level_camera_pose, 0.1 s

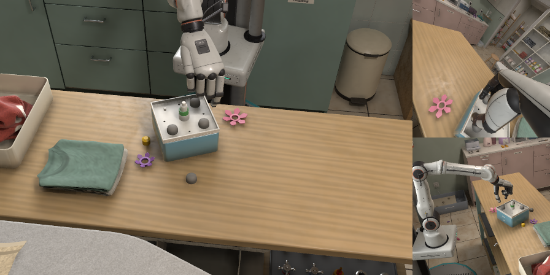R 21 944 1097, 0 100 0, 36 0 -93, 25, tips 21 35 176, 22 100 177, 9 62 104, -14 57 92, -30 56 83. Camera 1087, 1 72 70, 100 -1 0
R505736524500600500536500407025t500500500i500500500m500500500r500500500l500500500

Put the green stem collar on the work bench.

R496731519500600500540500409023i500499501m499500502r500501501l501500502
